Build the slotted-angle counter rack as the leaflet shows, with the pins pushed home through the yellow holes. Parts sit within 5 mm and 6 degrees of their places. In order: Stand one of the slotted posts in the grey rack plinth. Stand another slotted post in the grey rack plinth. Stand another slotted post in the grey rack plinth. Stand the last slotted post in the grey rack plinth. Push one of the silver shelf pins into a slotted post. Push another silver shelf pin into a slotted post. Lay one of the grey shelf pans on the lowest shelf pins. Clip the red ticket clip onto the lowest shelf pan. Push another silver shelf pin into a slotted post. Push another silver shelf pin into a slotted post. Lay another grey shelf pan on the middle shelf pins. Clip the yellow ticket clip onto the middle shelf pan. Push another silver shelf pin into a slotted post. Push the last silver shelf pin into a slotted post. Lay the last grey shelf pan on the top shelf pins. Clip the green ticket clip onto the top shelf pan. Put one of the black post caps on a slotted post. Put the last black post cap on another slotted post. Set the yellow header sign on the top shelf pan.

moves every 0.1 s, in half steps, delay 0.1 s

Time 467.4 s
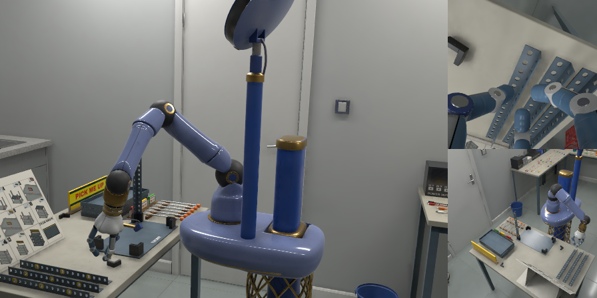C511 R409663600479597508462499408022t500481647i517509646m483510647e445553657

R500514494
hold
hold
hold
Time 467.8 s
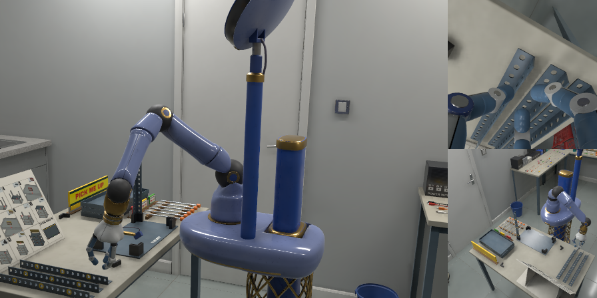C511 R409665600478597508465499407022t500481647i517509646m483510647e444554656

hold
R499498501
hold
R500498500
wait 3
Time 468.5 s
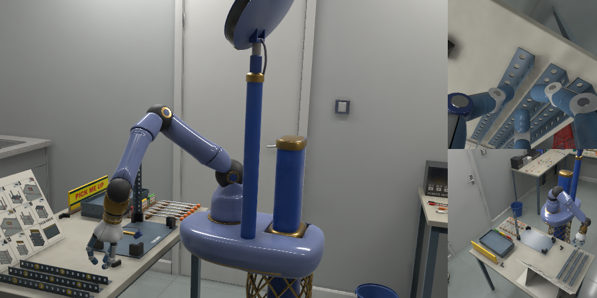C511 R409664600478597508464499407022t500481647i517509646m483510647e444554656

R499520499500496500500
R496540496500492500500
R497530497
Re492508503
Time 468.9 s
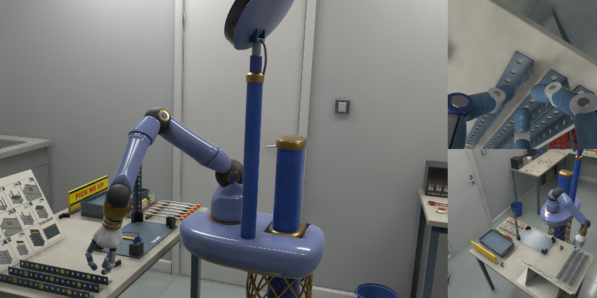C511 R408670599478597507468500405022t500481647i517509646m483510647e443556655

hold
R500500500
hold
hold
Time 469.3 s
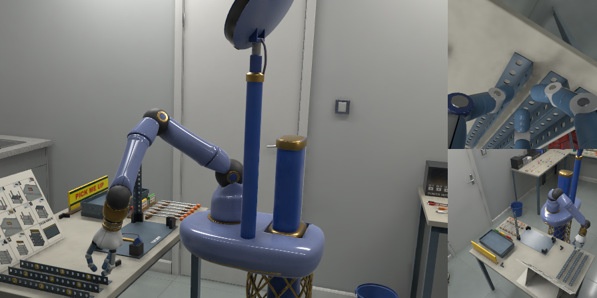C511 R408670599478597507468499405022t500481647i517509646m483510647e442558655

R499504501
R500512500
R500518500
R500522500
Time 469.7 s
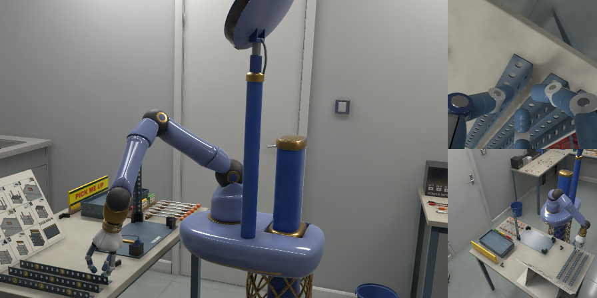C511 R408672599478597507468499405022t500481647i517509646m483510647e441559654

R500526500
R501526501
R500520500
R501514499
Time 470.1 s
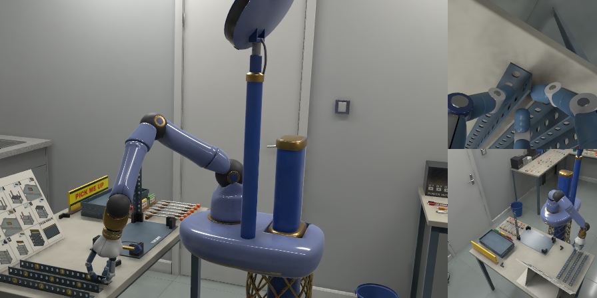C511 R408678599478597507468499405022t500481647i517509646m483510647e440562653

hold
hold
hold
Rt500505500i496498500m504498500
hold
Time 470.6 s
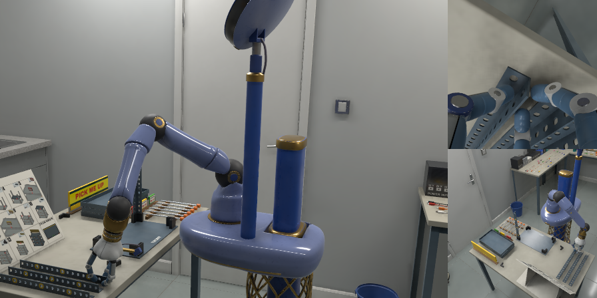C511 R408679599478597507468499405022t500481647i517509646m483510647e439562652

Rt500505500i496498500m504498500
Rt500505500i496498500m505497500
Rt500505500i496498500
Rt500505500i496498500m505497500
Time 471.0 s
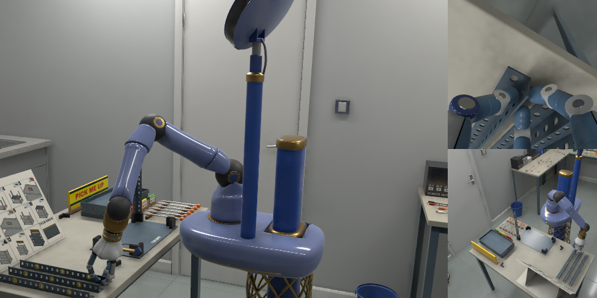C511 R408679599478597507468499405012t500487647i513507647m487507647e439562652

Rt500499500i496498500m505497500
Ri496497500m505497500
Ri495497500m506496499
Ri495497499m504497499
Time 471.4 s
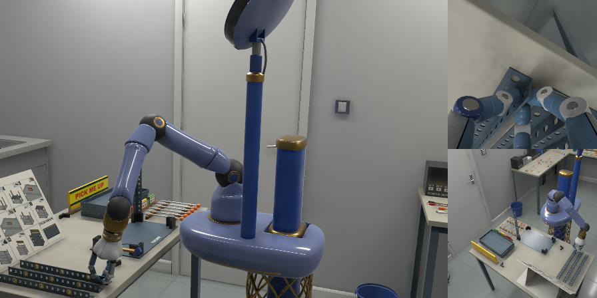C511 R408679599478597507468499405004t500488647i508505647m493504648e439562652

Rt500508496i492495494m509495494
Rt500520489i479488483m522487482
Rt500528482i470483471m532482470
R500490503499498499500t500527482i469483471m532482469
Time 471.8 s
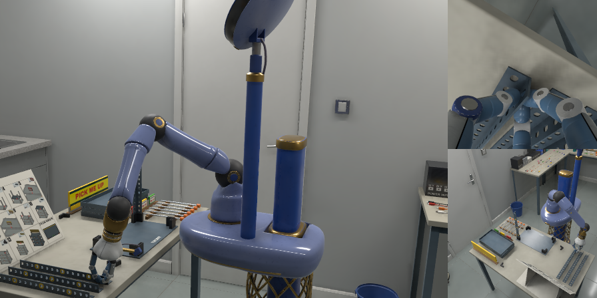C511 R408679599478597507468499405000t500490646i505503645m495503646e439562652

R500474508500496497500t500527482
R499454516498494496500i469482470m532481468
R499436521497494492500t500527481m533481467
R497426527498492490500t500528480i468481468m534480465
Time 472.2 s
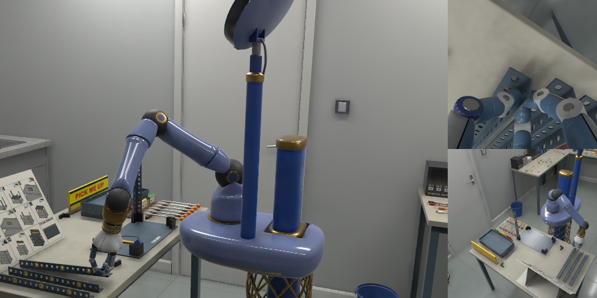C511 R408669602481598505471499404000t500491646i505503645m495503646e441556659

R491424530498490490500
R488424530498490490500e513474556
R484424529498490490500e512480552
R481426526500492492500e513484542
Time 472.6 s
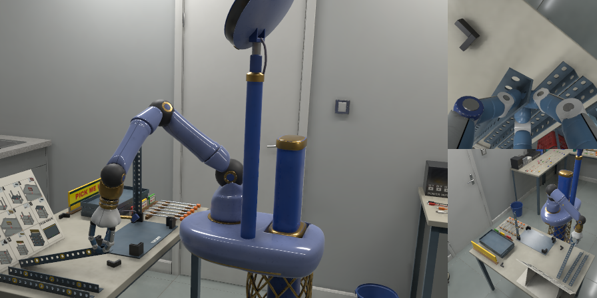C511 R406653608488599502479499402000t500491646i505503645m495503646e445550671

R478426523500492492500
R481426518498494490500
R485420513498498490500
R490420507500500489500
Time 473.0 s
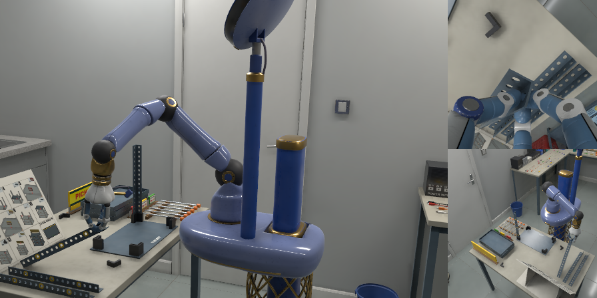C511 R402636612495600500483499402000t500491646i505503645m495503646e448547677

R493420502500500489500
R493420502500500489500
R493418502498500490500
R493420502498500490500e496504493
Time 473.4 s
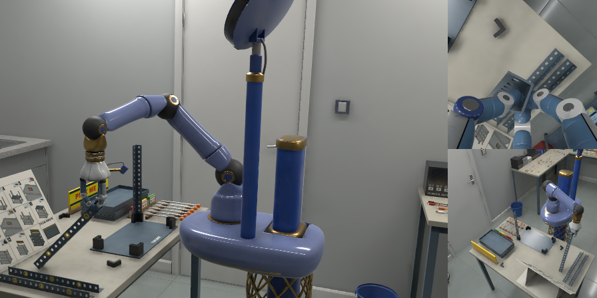C511 R401618613503600499483499402000t500491646i505503645m495503646e449546676

R494420500500500489500
R494422500498500487500
R494420500498500487500
R496430502498500490500
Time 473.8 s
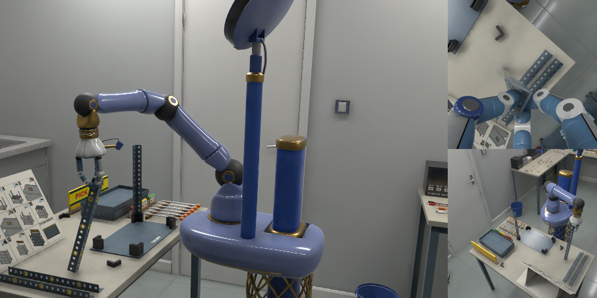C511 R401599613513599497483499401000t500491646i505503645m495503646e447547672

R496448502501500493500
R497466500501500496500
R499484499
hold
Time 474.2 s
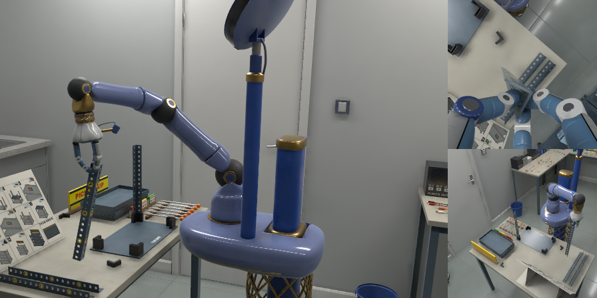C511 R400592613517599497483499402000t500491646i505503645m495503646e446549668

hold
hold
hold
R502496507500506500500
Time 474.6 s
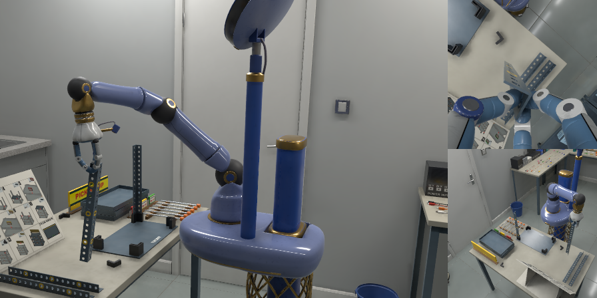C511 R400592613517599497483500401000t500491646i505503645m495503646e446549668

R500492514500514500500
R498488523499522499500
R495488528499528499500
R495488531499530499500
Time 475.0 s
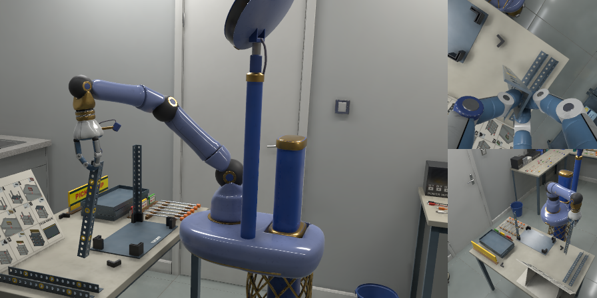C511 R400590616517598494470499405000t500491646i505503645m495503646e447547670

R495486531497530500500
R495484531497530500500
R495484531497528497500
R495486531497528497500e509494525
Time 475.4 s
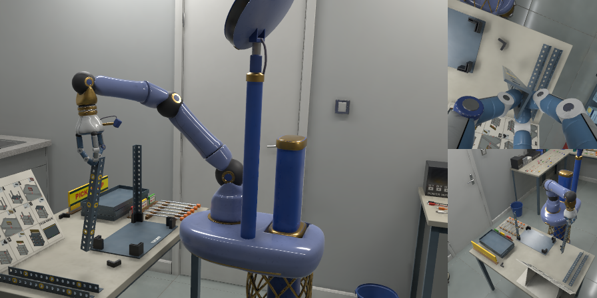C511 R399587622515598488449498414000t500491646i505503645m495503646e451544676

R497488530499530499500e511492527
R495486531499530499500e515488522
R495486531499530499500e518488519
R495490531499530499500
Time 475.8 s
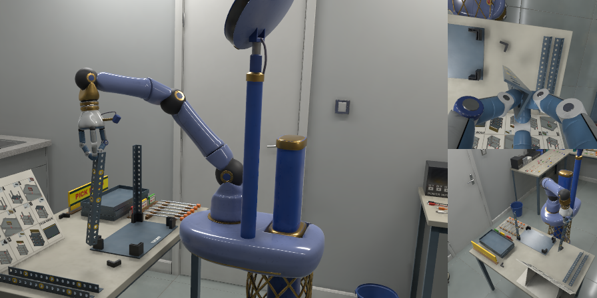C511 R397585628513598483431497428000t500491646i505503645m495503646e453542681

R494492533497530497500
R493494534497530497500
R490498534499528499500
R488498536499528499500
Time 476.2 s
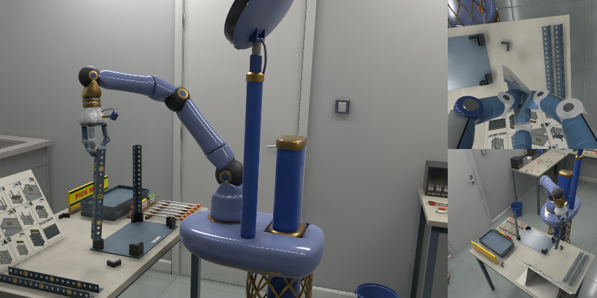C511 R395583636510597478415497448000t500491646i505503645m495503646e457539686

R488498536497530500500
R490498534497530500500
R490500534499530499500
R488500536499530499500
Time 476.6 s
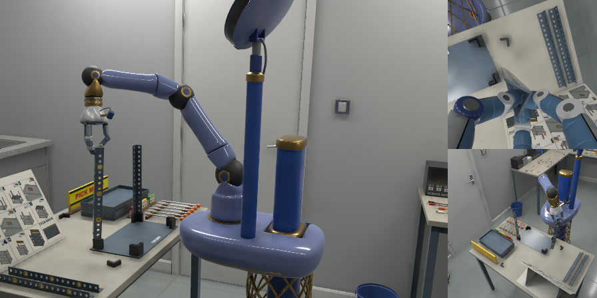C511 R392583642506597475406497466000t500491646i505503645m495503646e460538689

R488498536499530499500
R491498536499530499500
R490500534499530499500
R488500536497530500500
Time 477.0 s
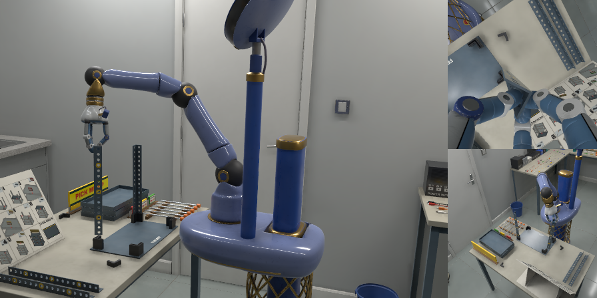C511 R389584650500596473400498491000t500491646i505503645m495503646e463536692

R488498536497530500500
R490498534499528499500
R490500534499528499500
R490506534499530499500
